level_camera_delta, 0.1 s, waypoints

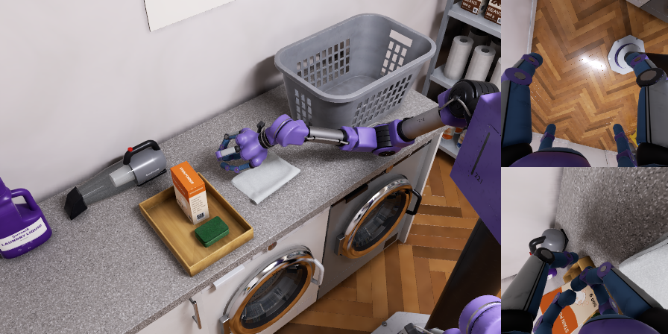R -126 1178 1194, -77 62 14, 29 54 -79, 22, tips 0 -29 179, -19 0 147, 0 12 179, -34 0 132. L 370 1009 356, 0 100 0, -23 0 97, 195, tips 0 110 179, 110 0 179, 0 -110 179, -110 0 179. Camera 1266, -2 71 70, 100 3 0

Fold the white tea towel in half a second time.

R503494500510493492499t500500500i500500500m500500500r500500501 L500500500
